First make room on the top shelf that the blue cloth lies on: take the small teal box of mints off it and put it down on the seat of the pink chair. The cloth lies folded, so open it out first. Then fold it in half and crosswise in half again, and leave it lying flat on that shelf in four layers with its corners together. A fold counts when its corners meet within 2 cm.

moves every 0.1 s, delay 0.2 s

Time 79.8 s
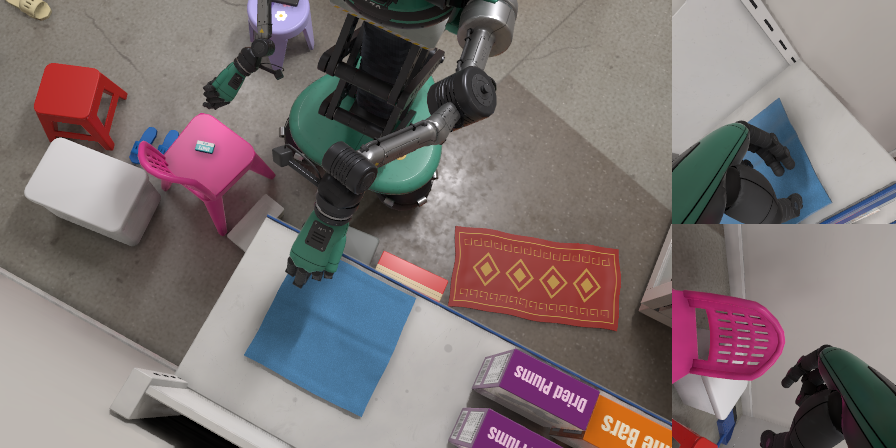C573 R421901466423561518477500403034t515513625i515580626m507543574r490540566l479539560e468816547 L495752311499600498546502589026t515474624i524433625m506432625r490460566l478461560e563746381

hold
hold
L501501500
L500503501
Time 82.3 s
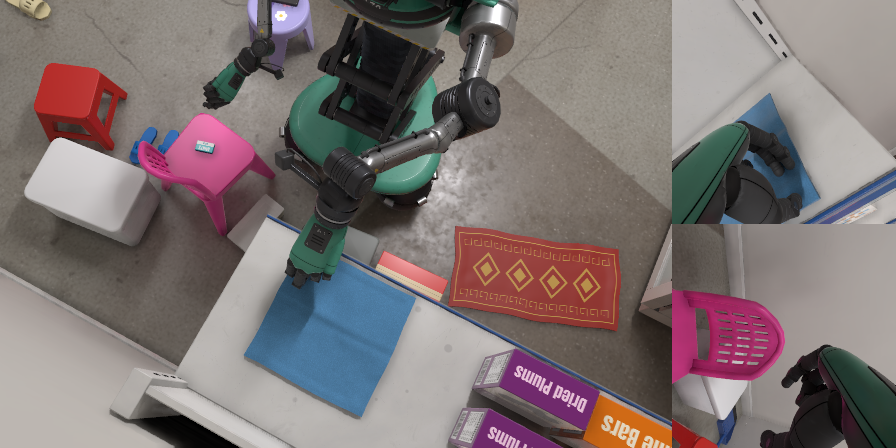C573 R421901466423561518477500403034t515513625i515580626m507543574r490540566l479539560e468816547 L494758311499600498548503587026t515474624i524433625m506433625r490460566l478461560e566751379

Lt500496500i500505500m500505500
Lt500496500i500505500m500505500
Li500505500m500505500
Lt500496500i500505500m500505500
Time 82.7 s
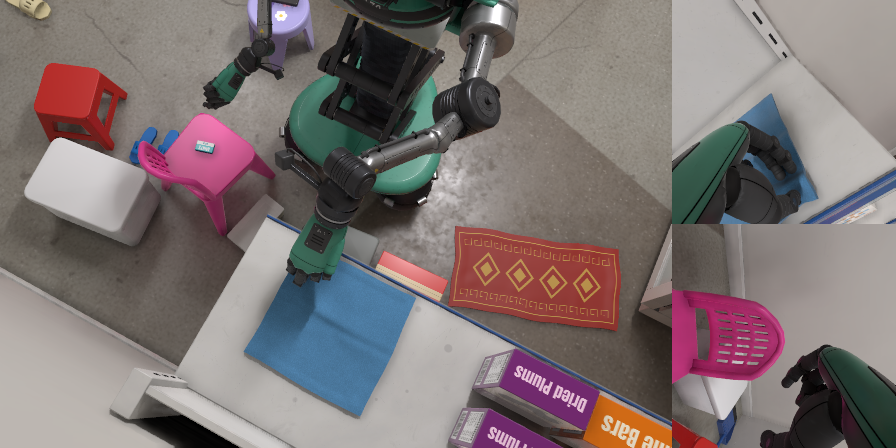C573 R421901466423561518477500403034t515513625i515580626m507543574r490540566l479539560e468816547 L494758311498600498548503587014t515469624i524440625m506439625r490460566l478461560e566751379

Lt500496500i500505500m500505500
L500501500t500496500i500505500m500505500
Lt500496500i500506500m500506500
Lt500495500i500506499m500506499
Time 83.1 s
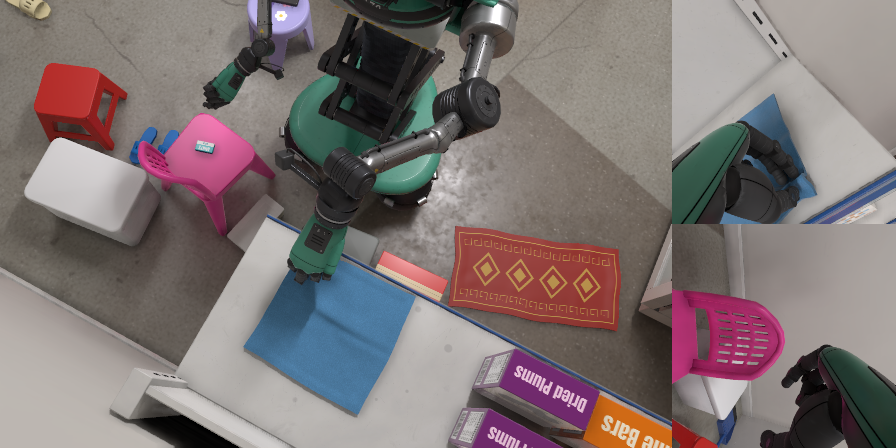C573 R421901466423561518477500403034t515513625i515580626m507543574r490540566l479539560e468816547 L494758311498600498548503587005t515465624i524445626m506444626r490460566l478461560e566751379

Lt500494500i500506499m500507500
Lt500493499m500507499
Lt501488496i498507498m499507497r500500499l501500499
Lt503473489i495513494m498514492r500500497l501500497
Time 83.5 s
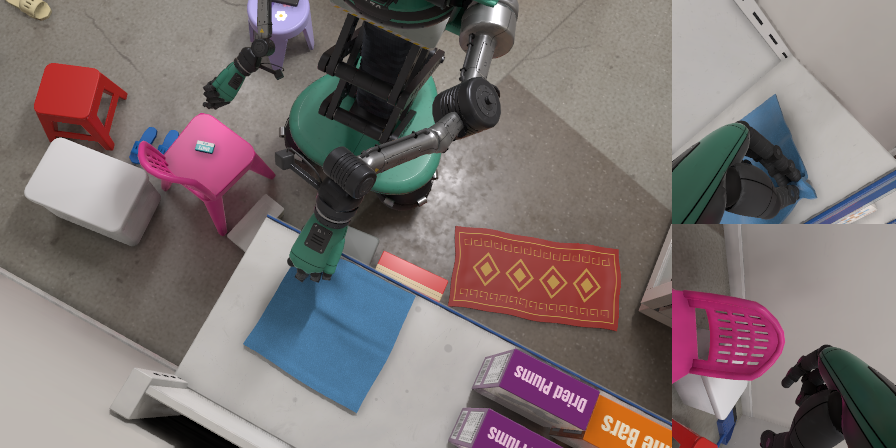C573 R421901466423561518477500403034t515513625i515580626m507543574r490540566l479539560e468816547 L494758311498600497548503587000t515464626i525450626m507448627r490460566l478461560e566751379

Lt505461481i493519491m497519488
Lt505461480i493518491m498520488r500500497
Lm500519488r500500497l501500498
Ll501500498
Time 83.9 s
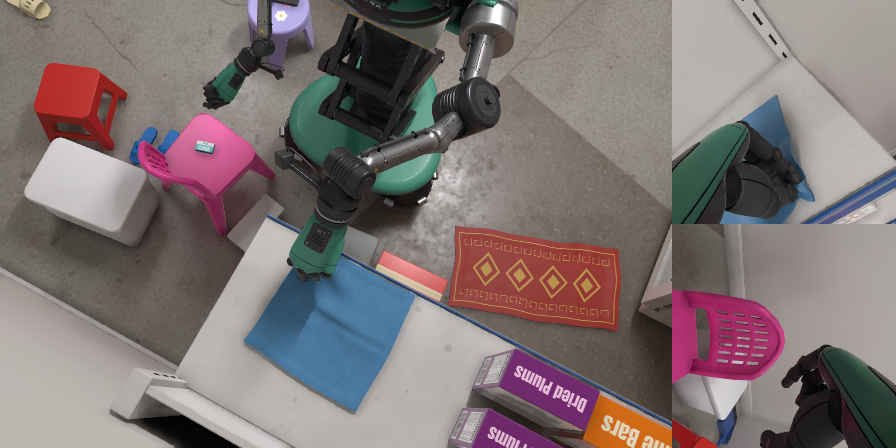C573 R421901466423561518477500403034t515513625i515580626m507543574r490540566l479539560e468816547 L494758312498600497548503587000t514463625i524452625m505450626r490460563l479461557e566751379

Lr500500497l501500498
Lr500500497l500500498
L499498499l500500498
L498493496t506462480r500499497l500500498
L497489494500501500500l500499498
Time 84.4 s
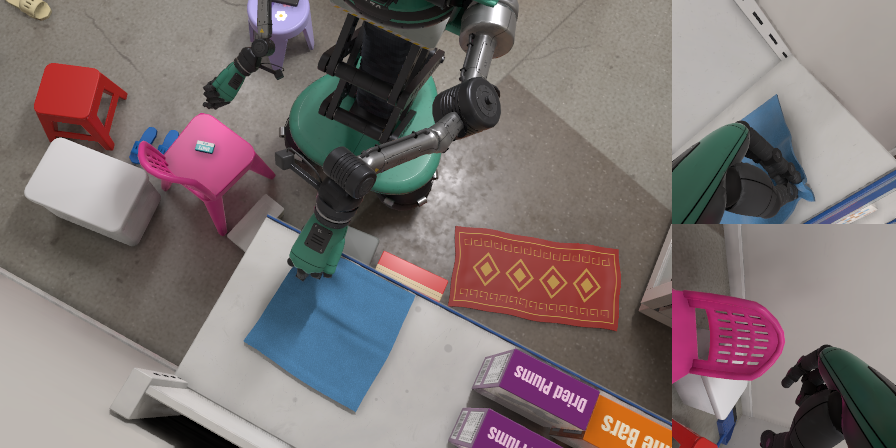C573 R421901466423561518477500403034t515513625i515580626m507543574r490540566l479539560e468816547 L494758311499600498548503588000t514463625i524452625m507450626r490461559l479461554e566751379

L497486494
L497487496r500499499l500499499
L498492498l500499499
Lr499499499
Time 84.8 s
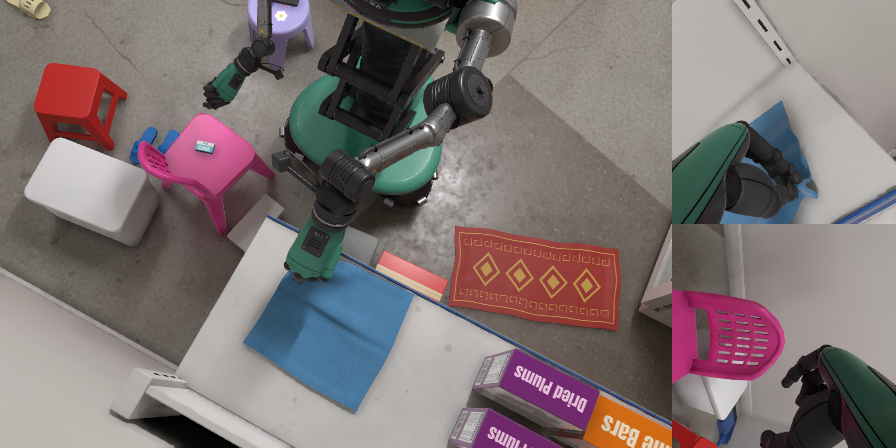C573 R421901466423561518477500403034t515513625i515580626m507543574r490540566l479539560e468816547 L493753309499600498549502587000t514463625i524452625m507450626r490459557l479460552e560744383

L501500499r499499499l500499499
hold
Lr500498499
hold
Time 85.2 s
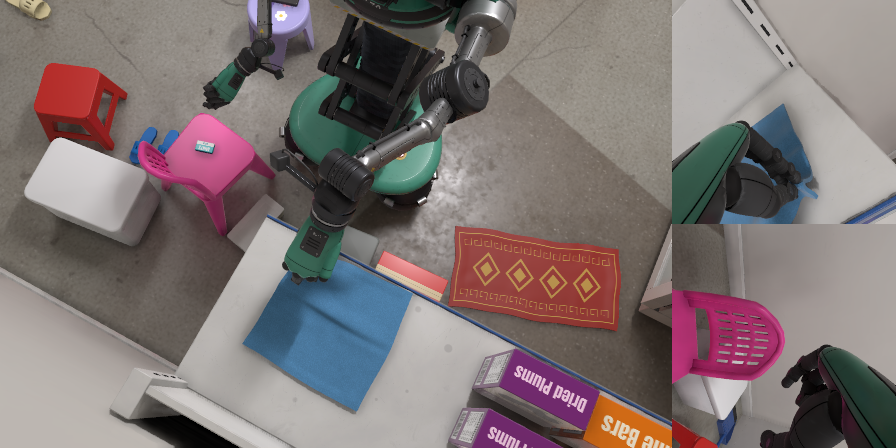C573 R421901466423561518477500403034t515513625i515580626m507543574r490540566l479539560e468816547 L493752309499600498549503587000t514463625i524452625m507450626r490458556l478458551e560744383

hold
L500500501
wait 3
L498497496497501502500
L496495492492501504500
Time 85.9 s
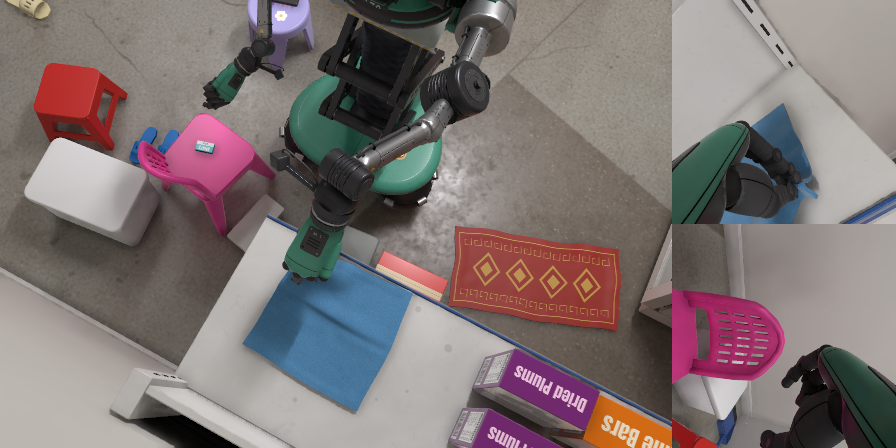C573 R421901466423561518477500403034t515513625i515580626m507543574r490540566l479539560e468816547 L493752309499600498549503587000t514463625i524452625m507450626r490457556l478458551e560744383

L494494487488501506500
L492493484486501508500
L491494481485501509500
L489498480484501510500
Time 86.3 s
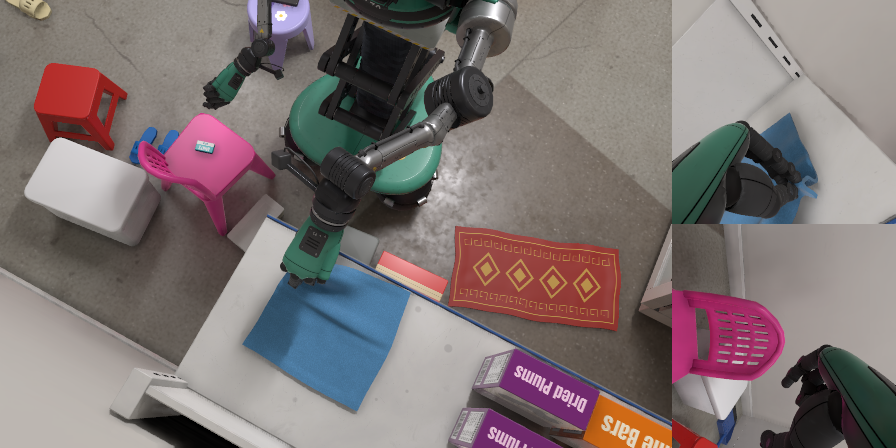C573 R421901466423561518477500403034t515513625i515580626m507543574r490540566l479539560e468816547 L491751305493599488550514586000t514463625i524452625m507450626r490457556l478458551e563747381

L488502477483501510500
L488506475483501510500
L487508475484500509500
L487510475486500509500
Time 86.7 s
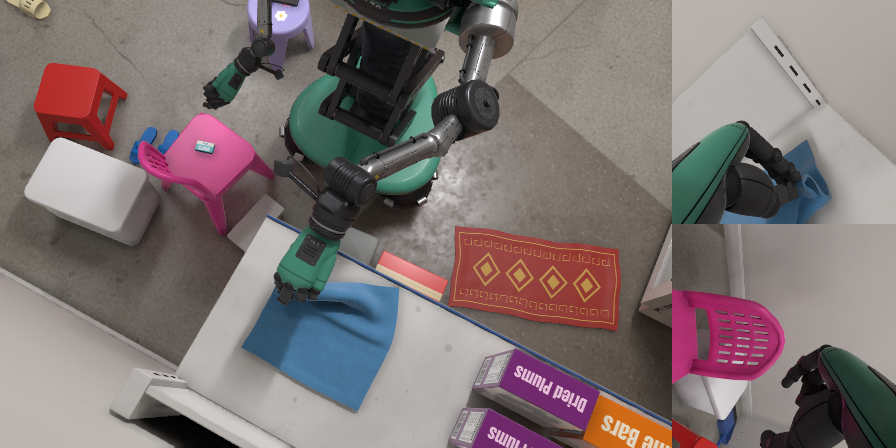C573 R421901466423561518477500403034t515513625i515580626m507543574r490540566l479539560e468816547 L485749294478590463546543577000t514462625i525452625m507450626r490457556l478458551e567755378

L489509480488500507500
L492506486491500505500
L496503492495500503500
hold
